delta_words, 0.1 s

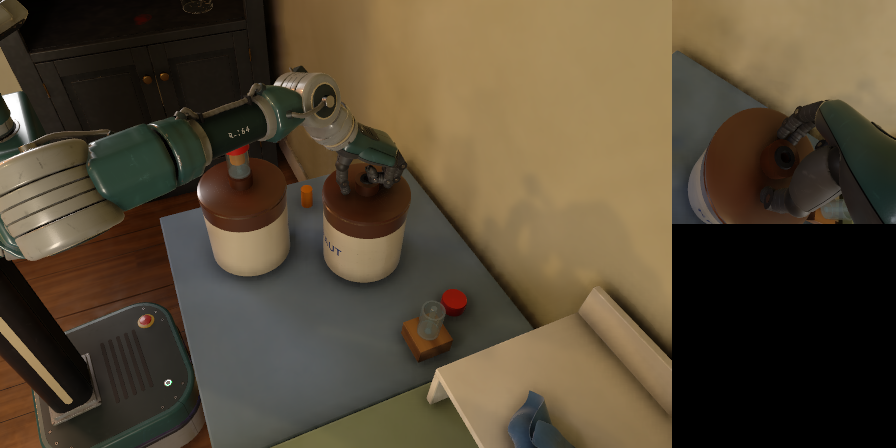R 59 546 621, 0 100 3, 94 -1 34, 57, tips 15 10 124, 24 82 125, 6 83 125, -10 40 66, -22 39 59. Camera 1491, 1 72 69, 100 -1 0

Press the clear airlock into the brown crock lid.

R right 2 up 13 near 3 tipnear 1 close 1t500500500i500500500m500500500r500500500l500500500
